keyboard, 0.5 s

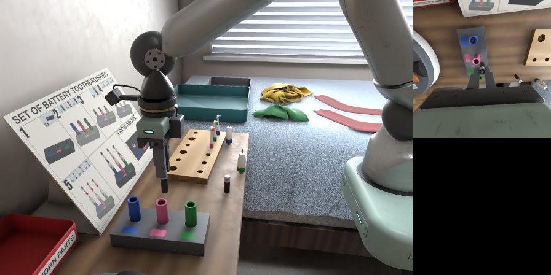R -90 316 521, 0 100 0, 16 0 99, 12. Base. Camera 467, 0 43 90, 100 1 0

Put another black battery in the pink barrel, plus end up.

> a5 f6 s16 x12
